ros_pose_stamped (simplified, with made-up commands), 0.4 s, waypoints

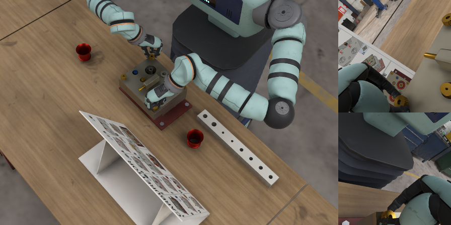R 332 -86 928, 0 0 -100, -68 73 0, 6, tips 14 26 105, 13 51 105, 5 37 53. L 477 56 922, 0 0 -100, -91 42 0, 7, tips 13 -26 104, 13 -53 105, 6 -38 58. Base. Camera 1057 512 2143, -42 -29 -86, -65 76 6
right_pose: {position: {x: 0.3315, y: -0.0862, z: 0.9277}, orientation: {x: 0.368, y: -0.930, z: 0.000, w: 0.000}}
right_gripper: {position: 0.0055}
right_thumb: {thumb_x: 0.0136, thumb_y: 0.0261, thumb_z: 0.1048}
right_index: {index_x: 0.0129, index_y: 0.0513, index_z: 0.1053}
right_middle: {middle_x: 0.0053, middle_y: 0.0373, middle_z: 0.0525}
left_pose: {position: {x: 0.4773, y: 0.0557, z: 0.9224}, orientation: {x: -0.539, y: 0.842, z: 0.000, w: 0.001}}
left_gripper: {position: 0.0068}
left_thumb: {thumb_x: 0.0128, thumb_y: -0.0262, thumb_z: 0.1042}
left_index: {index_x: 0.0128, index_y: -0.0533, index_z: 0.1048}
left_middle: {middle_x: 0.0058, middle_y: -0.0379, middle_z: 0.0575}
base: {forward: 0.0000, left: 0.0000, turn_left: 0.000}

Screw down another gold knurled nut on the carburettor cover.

right_pose: {position: {x: 0.3327, y: -0.0853, z: 0.9272}, orientation: {x: 0.368, y: -0.930, z: 0.001, w: 0.000}}
right_gripper: {position: 0.0000}
right_thumb: {thumb_x: 0.0116, thumb_y: 0.0362, thumb_z: 0.1008}
right_index: {index_x: 0.0145, index_y: 0.0433, index_z: 0.1026}
left_pose: {position: {x: 0.4778, y: 0.0562, z: 0.9222}, orientation: {x: -0.539, y: 0.842, z: 0.000, w: 0.001}}
left_gripper: {position: 0.0000}
left_thumb: {thumb_x: 0.0104, thumb_y: -0.0383, thumb_z: 0.1012}
left_index: {index_x: 0.0173, index_y: -0.0410, index_z: 0.1014}
left_middle: {middle_x: 0.0057, middle_y: -0.0380, middle_z: 0.0569}
base: {forward: 0.0001, left: 0.0000, turn_left: 0.000}
